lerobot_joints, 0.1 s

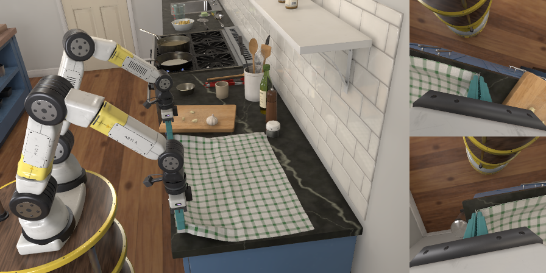R joints 4 19 -6 110 -9 49 -7, 536 -251 67, 0 0 -100, -5 100 0, 2. L joints 4 18 -14 111 -6 48 -11, 515 309 67, 0 0 -100, -5 100 0, 2. Camera 582 -1185 939, 5 86 -51, 99 -10 -7
{"right_j1.pos": 3.7, "right_j2.pos": 19.0, "right_j3.pos": -6.2, "right_j4.pos": 110.4, "right_j5.pos": -9.2, "right_j6.pos": 49.2, "right_j7.pos": -6.8, "right_grip.pos": 2, "left_j1.pos": 4.3, "left_j2.pos": 17.6, "left_j3.pos": -14.4, "left_j4.pos": 111.4, "left_j5.pos": -6.0, "left_j6.pos": 48.4, "left_j7.pos": -11.1, "left_grip.pos": 2}

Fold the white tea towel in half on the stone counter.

{"right_j1.pos": 3.7, "right_j2.pos": 19.2, "right_j3.pos": -6.2, "right_j4.pos": 110.2, "right_j5.pos": -9.2, "right_j6.pos": 49.2, "right_j7.pos": -6.7, "right_grip.pos": 0, "left_j1.pos": 4.3, "left_j2.pos": 17.8, "left_j3.pos": -14.4, "left_j4.pos": 111.3, "left_j5.pos": -6.0, "left_j6.pos": 48.4, "left_j7.pos": -11.1, "left_grip.pos": 1}
